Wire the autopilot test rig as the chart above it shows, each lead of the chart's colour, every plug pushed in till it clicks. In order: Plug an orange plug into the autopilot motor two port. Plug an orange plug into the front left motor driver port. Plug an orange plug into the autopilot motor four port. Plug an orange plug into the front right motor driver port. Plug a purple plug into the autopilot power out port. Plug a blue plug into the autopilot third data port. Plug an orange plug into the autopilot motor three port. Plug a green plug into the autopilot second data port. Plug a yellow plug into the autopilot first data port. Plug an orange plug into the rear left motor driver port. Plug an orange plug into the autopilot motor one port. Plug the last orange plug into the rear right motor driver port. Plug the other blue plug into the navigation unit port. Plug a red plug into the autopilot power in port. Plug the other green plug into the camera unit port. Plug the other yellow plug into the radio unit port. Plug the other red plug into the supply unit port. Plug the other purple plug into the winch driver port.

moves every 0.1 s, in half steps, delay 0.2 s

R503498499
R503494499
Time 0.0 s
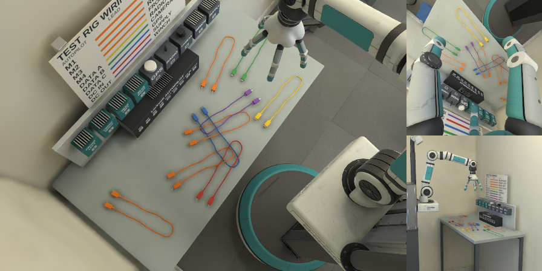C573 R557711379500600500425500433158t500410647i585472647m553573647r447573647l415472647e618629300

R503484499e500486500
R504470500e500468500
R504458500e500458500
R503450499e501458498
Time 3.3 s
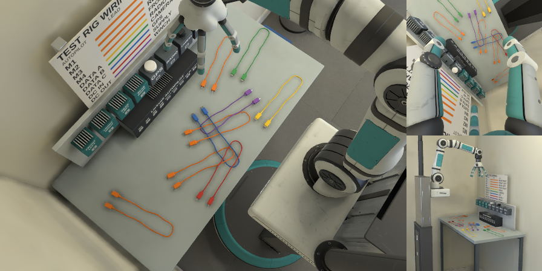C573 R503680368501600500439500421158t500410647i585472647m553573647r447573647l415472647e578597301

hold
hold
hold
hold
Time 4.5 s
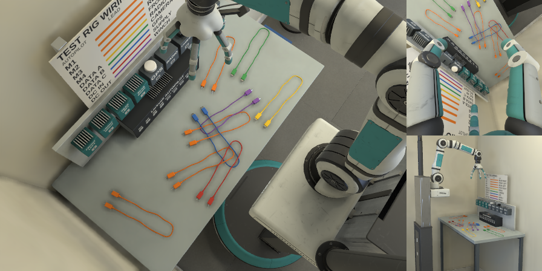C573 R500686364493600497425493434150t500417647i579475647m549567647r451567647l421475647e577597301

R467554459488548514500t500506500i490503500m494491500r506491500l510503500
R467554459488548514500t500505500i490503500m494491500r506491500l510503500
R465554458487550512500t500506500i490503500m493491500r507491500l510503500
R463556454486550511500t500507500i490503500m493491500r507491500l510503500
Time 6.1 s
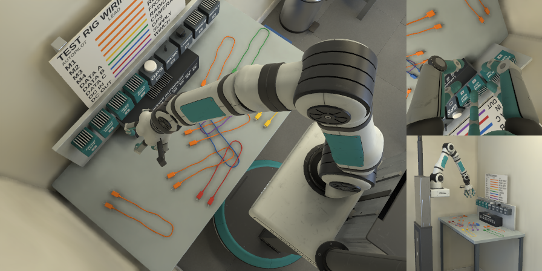C573 R458746320456589507442465574059t500458647i534489647m521529647r479529647l466489647e543609301

R458572441484544523500t500502500i500500499m500500499r500500499l500499500
R460570442481544524500t500502500i499500500m499500500r501500500l501500500
R460570442478544525500t500500502i508497503m505507503r495507503l492497503
R459566444476544526500t500501501
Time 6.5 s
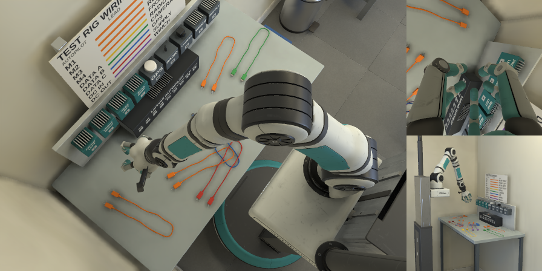C573 R448764308446583515478469592043t500466645i526492644m516522644r484522644l474492645e526622294

R459564448475544528500
R462560452475544528500
R465560453474544525500i501500500
R468558457472542524500
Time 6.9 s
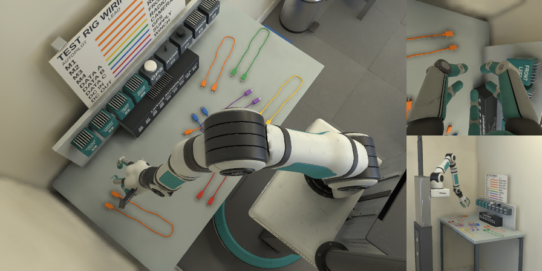C573 R439778296437575521516486598051t500466647i532489647m520527646r480527646l468490647e514638284

R473558460473540522500
R479552467477536520500
R481546475480530517500
R484538483487522513500
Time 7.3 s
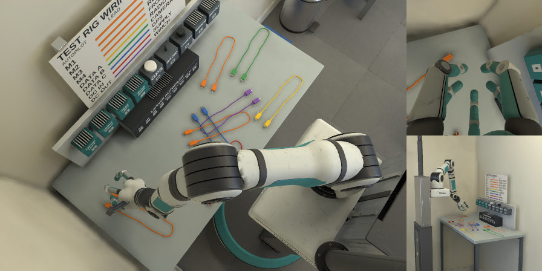C573 R431792287433569528547510588052t500466647i532489647m520527647r480527647l468489647e507654275

R487532491491514509500
R493518496496506504500
hold
hold
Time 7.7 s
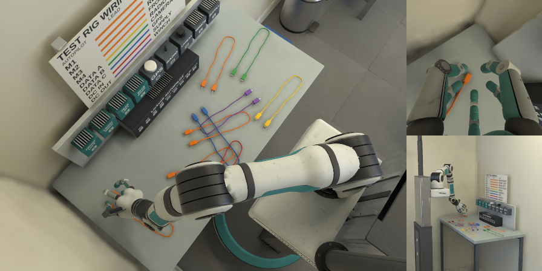C573 R427800284432566532559523578052t500466647i532489647m520527647r480527647l468489647e505663272

hold
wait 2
R504496500
hold
R504496500
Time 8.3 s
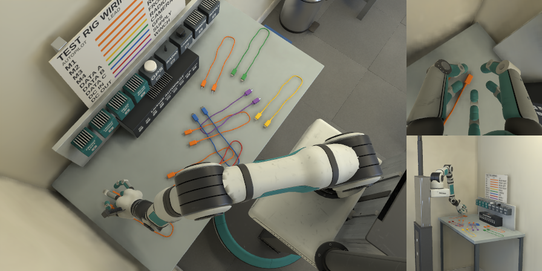C573 R427800284432566532558523578052t500466647i532489647m520527647r480527647l468489647e505663272

hold
hold
R496506507500502500500
R492514512500504500500
R490524515500504500500
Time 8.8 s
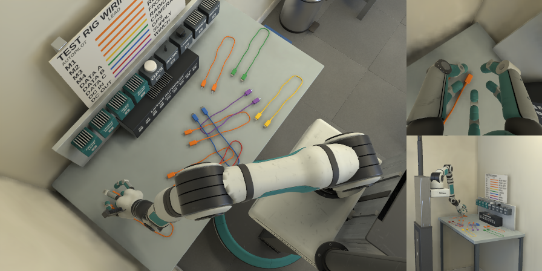C573 R427801284432566532559523578052t500466647i532489647m520527647r480527647l468489647e505664272

R488528514499504502500
R494528513499504502500
R497524510
R499518506
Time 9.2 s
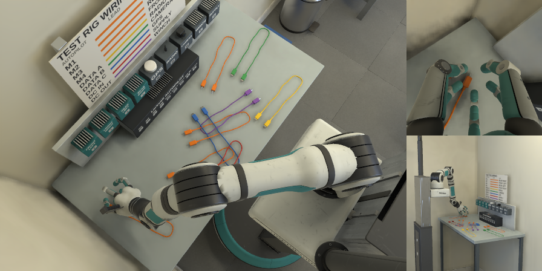C573 R425807287433566534561523575052t500466647i532489647m520527647r480527647l468489647e503670274

R501514503t500502500i499501500m499499500r501499500l502501500
R503508499t500506500i495502500m497496500r503496500l505502500
R503506499t500509500i492503500m495493500r505493500l508503500
R503504499t500511500i489503500m493491500r506491500l510504500
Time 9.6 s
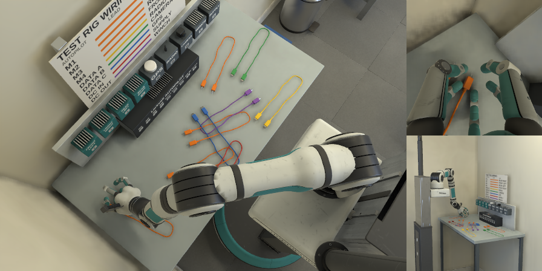C573 R424811288433566535562523575049t500468647i531490647m519527647r481526646l470490647e502674274

R504504502t500506500i489503500m493491500r506491500l510503500
R502502501t500506500i495501500m497496500r503496500l505502500
R502500501t500502499i497501499m499498499r500499499l502501499
Rt500505497i495502496m497495496r503494496l507504495
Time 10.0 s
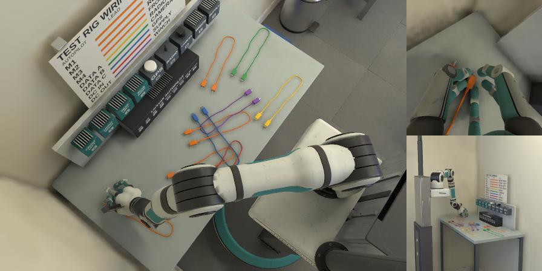C573 R424812288433566535562523575028t500478647i520493647m512517647r488519647l479492648e502675274

R504500500t500509495i488504493m492489493r507487493l514506492
Rt500513493i482506489m489485489r511482489l520508488
R502498501t500515491i480507486m487483486r512478484l523511484
Ri486505490m491488490r508480486l518512486
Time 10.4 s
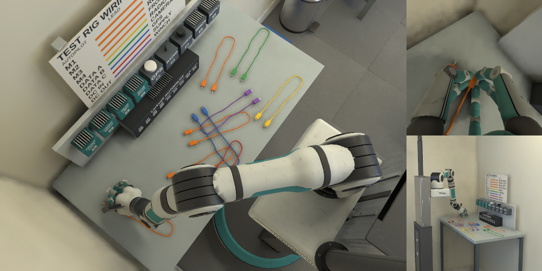C573 R424812288433566535561523575012t500487642i511496641m506509641r494516644l487490643e502676274

R502496501t500503498i495502497m496494496r503487493l511510492
R503488499t500503498i495502497r503487493l511511492
R504480500t500504498i494502496m495493495r504486492
R505472503500502500500l512511492
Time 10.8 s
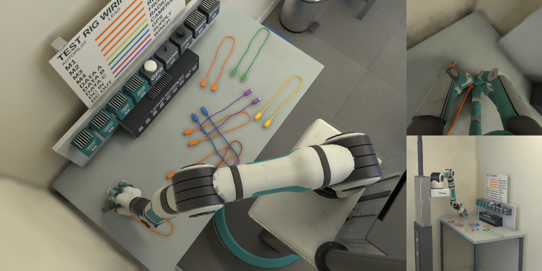C573 R424812288433566534561523575009t500489641i509497640m506509640r495515643l488489643e502675274

R507466508t500507495i490504493m493490492r506483488l515513488
R519462521501506503500t500513492i483506487m489484486r510477482l522515482
R531458536502510505500t500513491i482506486m488483485r511476481l523516480
R547464553504514506500
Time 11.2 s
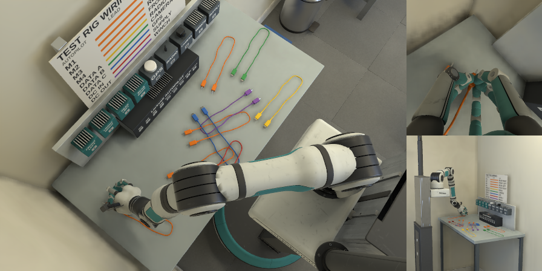C573 R426805290433565536563523574008t500490641i508498639m505508640r496515642l488489643e503669275

R562472569503516508500
R570478580503514508500
R571478585504514506500
R570466584504516502500
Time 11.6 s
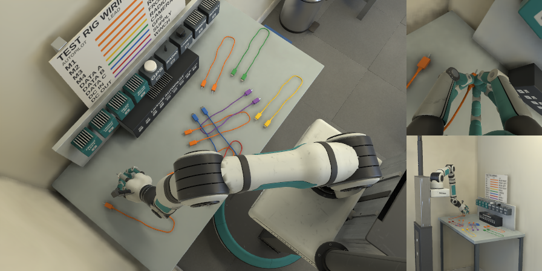C573 R438799305434561544569526568006t500490641i507498639m505508640r496514642l488489643e504661280

R566452582502520496500
R562444581501522494500
R561448580502522492500
R559480583505514494500
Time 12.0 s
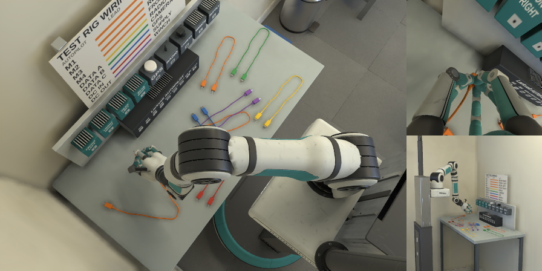C573 R453789323442561553578524558006t500490641i507498639m505508640r496514642l488489643e507650290

R556518584506504496500
R546554574506494501500
R534572557504488506500
R517570542498486508500
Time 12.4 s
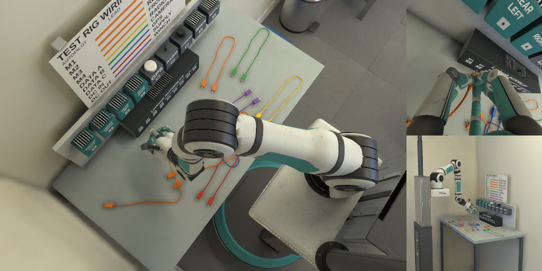C573 R464792341445561558581520555006t500490641i507498639m505508640r496514642l488489643e507653304

R501554534496488507500
R487532529497492505500
R482512522
R489502513
